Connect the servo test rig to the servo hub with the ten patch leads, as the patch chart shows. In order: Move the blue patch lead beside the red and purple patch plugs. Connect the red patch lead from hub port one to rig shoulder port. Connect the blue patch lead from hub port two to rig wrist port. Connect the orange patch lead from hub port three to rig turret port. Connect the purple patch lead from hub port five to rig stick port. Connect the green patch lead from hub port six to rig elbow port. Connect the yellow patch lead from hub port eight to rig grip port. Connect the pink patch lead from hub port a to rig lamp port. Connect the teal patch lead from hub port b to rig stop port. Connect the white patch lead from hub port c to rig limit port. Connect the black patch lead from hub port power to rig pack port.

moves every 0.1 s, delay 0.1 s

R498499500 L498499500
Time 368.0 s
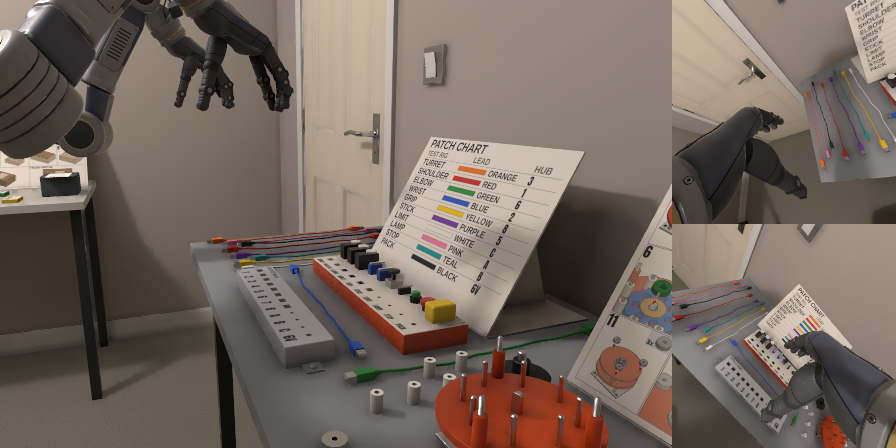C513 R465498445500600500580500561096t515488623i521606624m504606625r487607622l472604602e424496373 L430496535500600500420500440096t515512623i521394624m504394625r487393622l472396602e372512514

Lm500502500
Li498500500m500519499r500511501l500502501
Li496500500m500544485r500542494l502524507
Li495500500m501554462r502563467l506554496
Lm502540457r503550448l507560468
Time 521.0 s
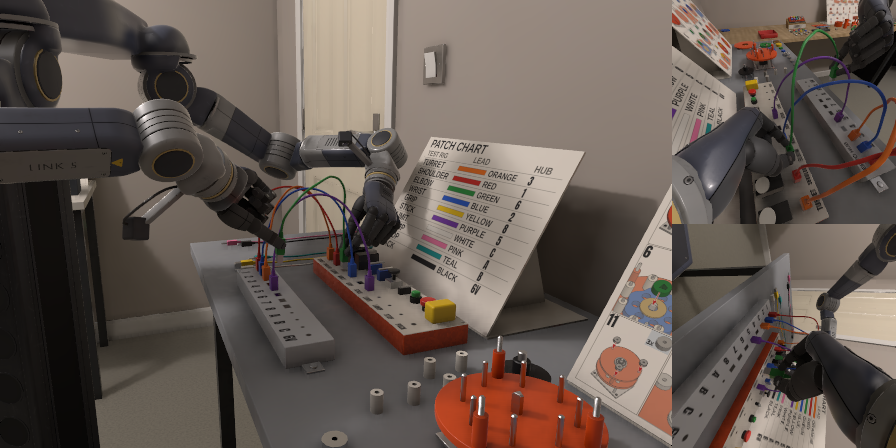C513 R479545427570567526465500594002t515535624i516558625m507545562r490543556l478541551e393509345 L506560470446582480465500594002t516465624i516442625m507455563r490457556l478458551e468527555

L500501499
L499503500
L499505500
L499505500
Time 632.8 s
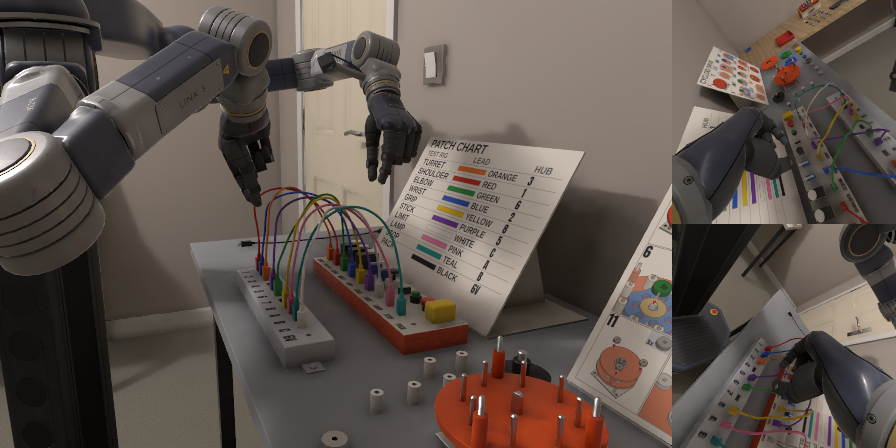C513 R471531439524596510459500591009t515529625i515564625m507543574r490540566l479539559e441518353 L519526460484599493460500592008t515470624i515436625m507457574r490460566l479461560e487478559

B525493558
B522494552
R496499501 B516495538
B508497520
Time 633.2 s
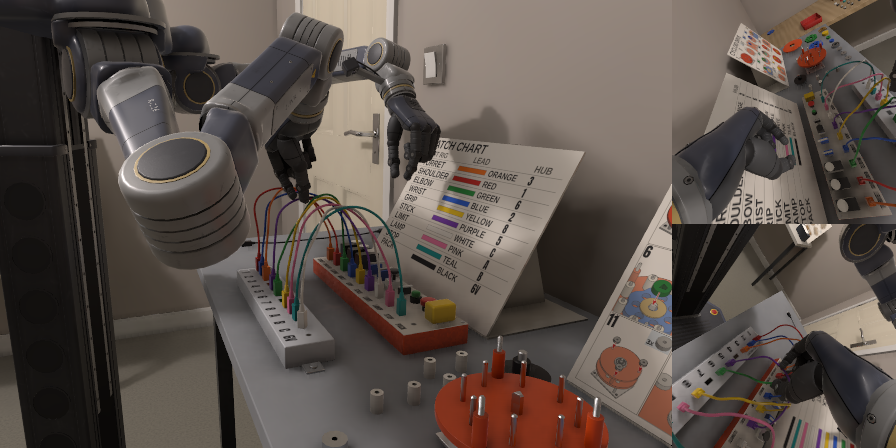C513 R487532448521597514444500583009t515529625i515564625m507543574r490540566l479539559e471518358 L531527477485598490445500583008t515470624i515436625m507457574r490460566l479461560e481478569

hold
hold
hold
L501500501501500500500
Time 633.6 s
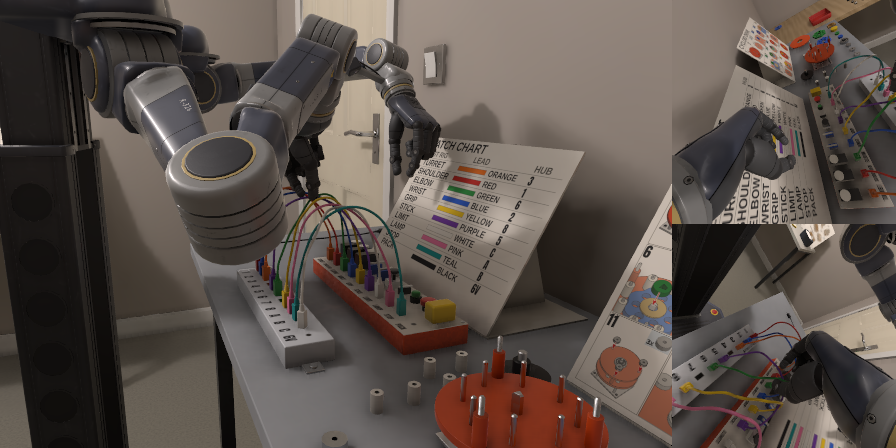C513 R488531450521597515441500581009t515529625i515564625m507543574r490540566l479539559e476518360 L532526481486598490442500581008t515470624i515436625m507457574r490460566l479461560e479478571

L501501501
hold
hold
L498499501
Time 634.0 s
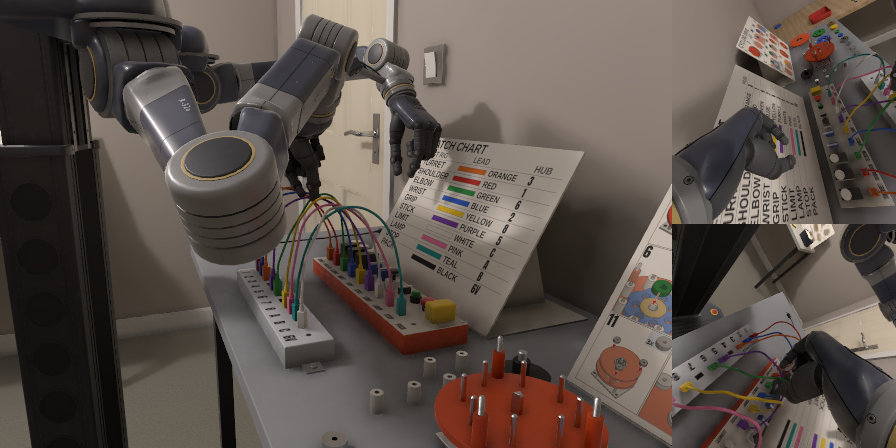C513 R489532450521597515441500581009t515529625i515564625m507543574r490540566l479539559e476518360 L532527481486599490442500581008t515470624i515436625m507457574r490460566l479461560e480478571

R495501504499501501500 L496501505501501499500
R490502509499502503500 L492503511502501497500
R481504517498503505500 L486506520503502494500
R473506525496505507500 L481509529504504492500e474501524
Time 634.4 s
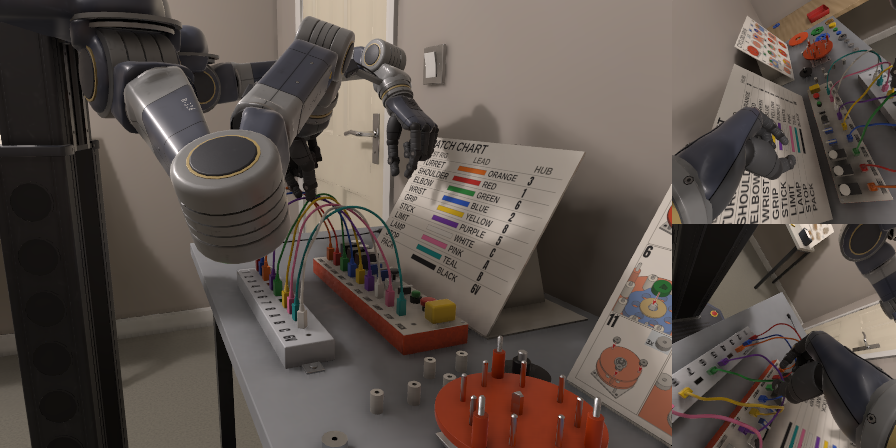C513 R487532452519597514443500582009t515529625i515564625m507543574r490540566l479539559e478518361 L531527483488599492443500582008t515470624i515436625m507457574r490460566l479461560e478478573

R468507531495507508500 L475512537504505490500e465503528
R464508535495508509500 L473514541505505489500e457503530
R462509536495508510500 L472514543506505489500
R462510535495507511500 L472514543507505489500
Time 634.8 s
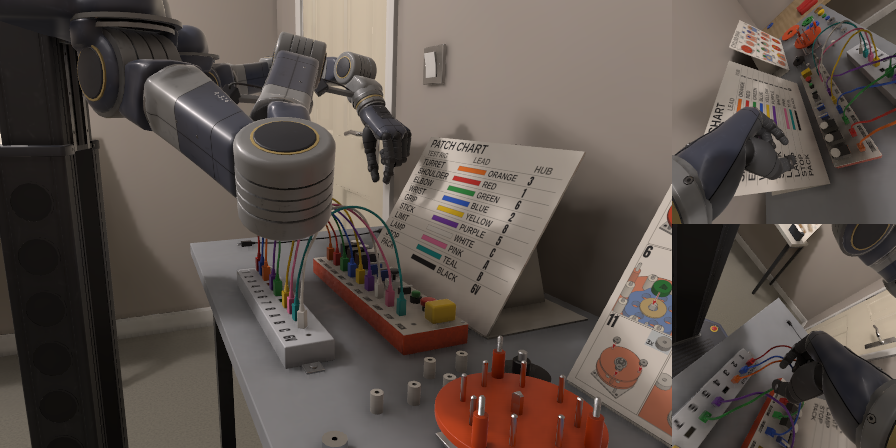C513 R473536464508600505451500587009t515529625i515564625m507543574r490540566l479539559e490515370 L521533499502600499448502586008t515470624i515436625m507457574r490460566l479461560e462479585

R463510535496507511500 L472514542507506488500e445511521
R466510537496508510500 L472515541506506489500e440512517
R474512539496506510500 L471515541506505489500
R484514541496504511500e510506547 L472515542506505489500
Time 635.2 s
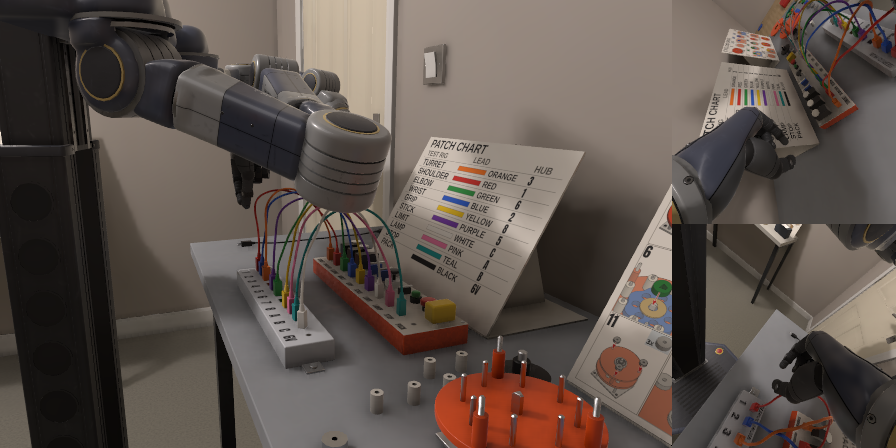C513 R457540480492600497461500592009t515529625i515564625m507543574r490540566l479539559e503513391 L510539518521598508456502590008t515470624i515436625m507457574r490460566l479461560e437484595

R495516544496503511500 L477515542507505489500
R504518546496502510500 L484516540507504489500
R509519547497501510500 L496517537506503488500e457523489
R511519548497500511500 L508518535506502488500
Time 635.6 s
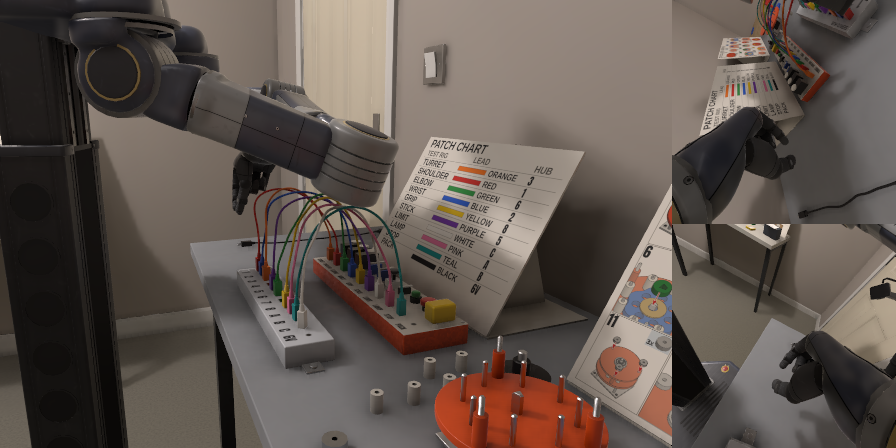C513 R453547499476597490465501594009t515529625i515564625m507543574r490540566l479539559e506517411 L501546537538591514463501593008t515470624i515436625m507457574r490460566l479461560e408495594

R511519548497500511500e493510540 L521519534506501489500
R511519548497500511500e491507541 L530520532505501488500
R511520548497501510500e487506544 L533520531505500488500
R511519548497501510500e484505545 L533520530505500488500
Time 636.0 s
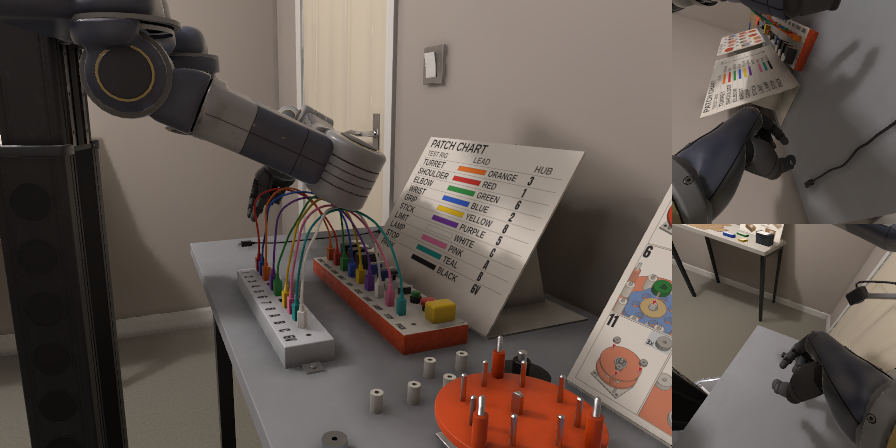C513 R457556521460590484464501593009t515529625i515564625m507543574r490540566l479539559e503521430 L510554553555581520465501594008t515470624i515436625m507457574r490460566l479461560e402506590

R510517543498500509500e482502544 L529518527505500489500
R508515536498500508500e482498539 L525515523504500490500
R506510525499501506500e485498529 L518509515503500493500
R503505514500501503500 L510505508502500496500
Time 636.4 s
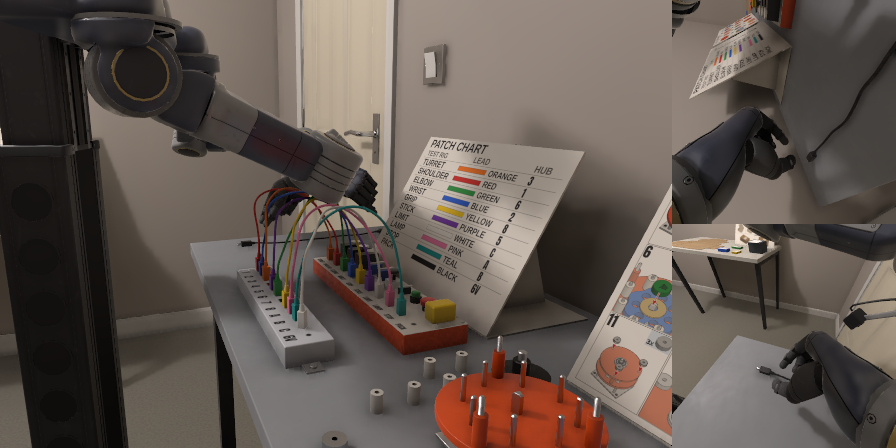C513 R460563540448583479464501593009t515529625i515564625m507543574r490540566l479539559e495521449 L524562565567570525465500594008t515470624i515436625m507457574r490460566l479461560e407519587

R501502506 L504501503
hold
hold
R500499499500500500500 L499499499500500499500
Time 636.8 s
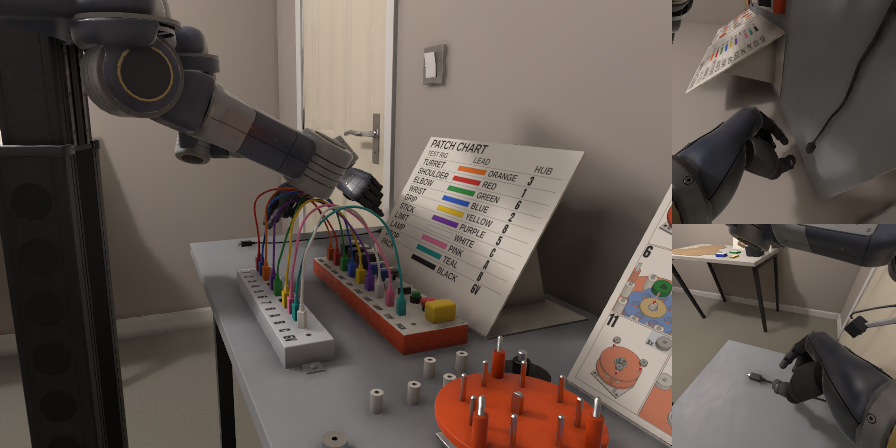C513 R461565544445581480465500594009t515529625i515564625m507543574r490540566l479539559e492521454 L527564568569567526465500594008t515470624i515436625m507457574r490460566l479461560e408522586

hold
hold
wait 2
R499500498
R499500497 L500499498
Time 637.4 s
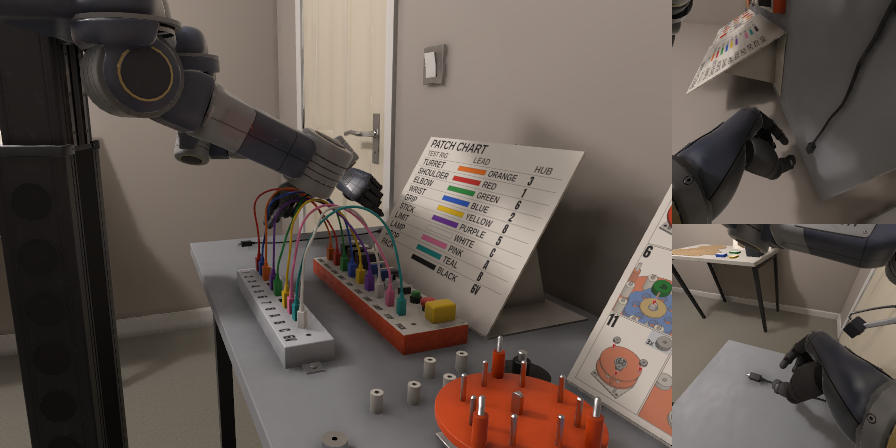C513 R461565544445581479465500594009t515529625i515564625m507543574r490540566l479539559e492521454 L527564568570567526465500594008t515470624i515436625m507457574r490460566l479461560e408522586

hold
R499499499
hold
hold
Re502495501
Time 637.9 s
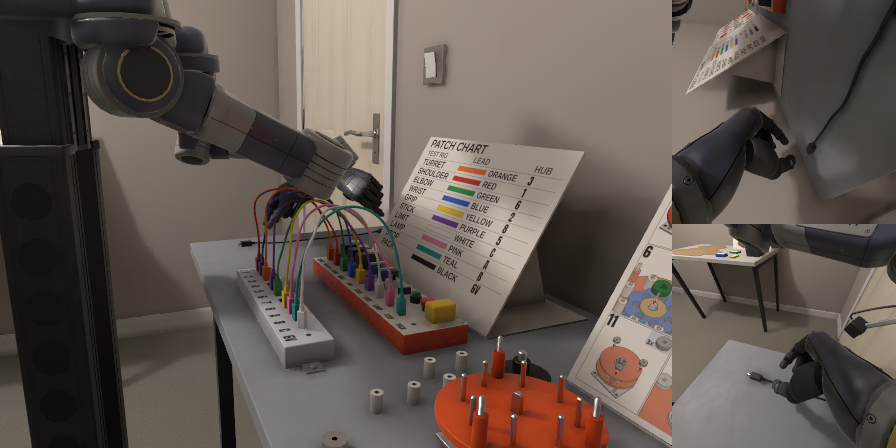C513 R461565544445581479465500594009t515529625i515564625m507543574r490540566l479539559e493521454 L527564568570567526465500594008t515470624i515436625m507457574r490460566l479461560e408522586

Re506487501
Re507484501
Re507482502
Re506480503
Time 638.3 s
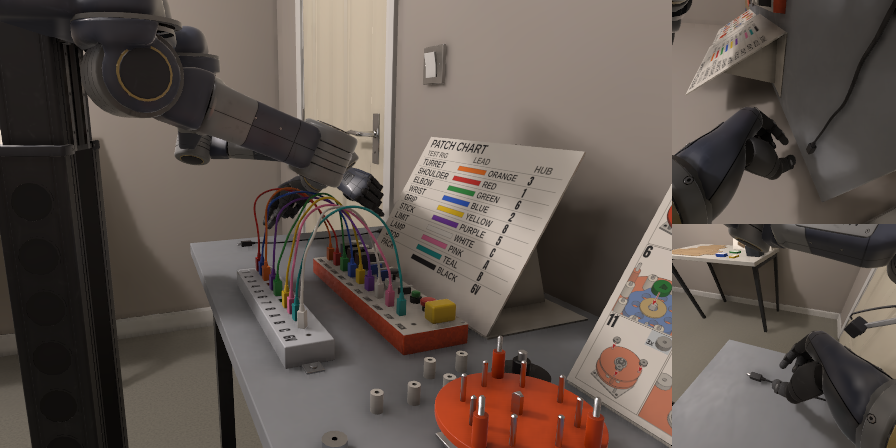C513 R461565544445581479465500594009t515529625i515564625m507543574r490540566l479539559e495517454 L527564568570567526465500594008t515470624i515436625m507457574r490460566l479461560e408522586

Re505480504
Re504480503
Re502482505
Re501485504 L499499499
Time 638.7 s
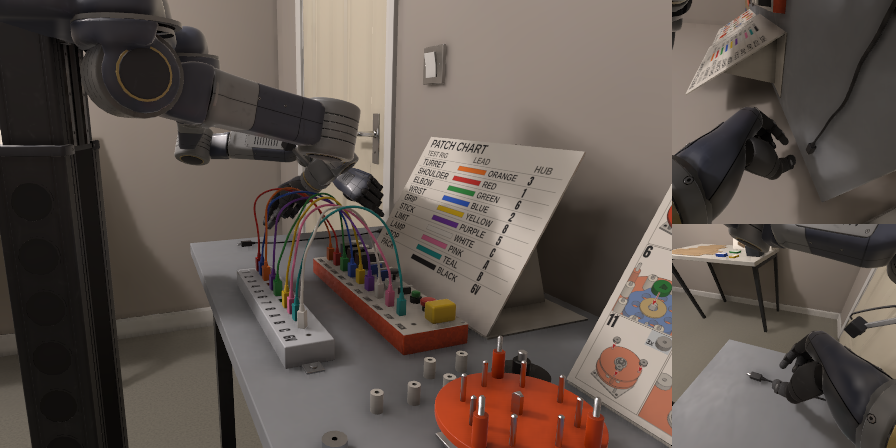C513 R461565544445581479465500594009t515529625i515564625m507543574r490540566l479539559e497508455 L527564568570567526465500594008t515470624i515436625m507457574r490460566l479461560e408522586

hold
hold
hold
hold
R494503497500500501500e499507497 L500503499501500498500
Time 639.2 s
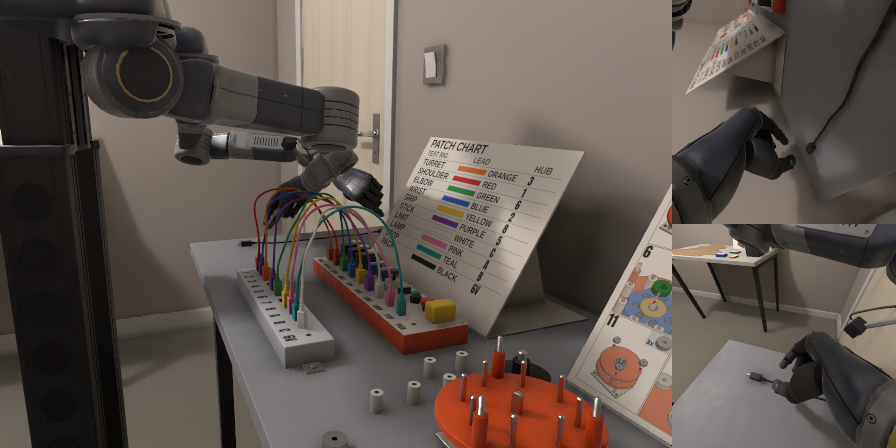C513 R461565544445581479465500594009t515529625i515564625m507543574r490540566l479539559e498504456 L527564568570567526465500594008t515470624i515436625m507457574r490460566l479461560e408523586

R489507495499500502500e498513496 L500508499502500497500
R483511493499500502500e498515495 L500513500502501495500
R480513491499501503500e499514496 L501516501502501493500
R482515492e499510496 L502517501502501494500
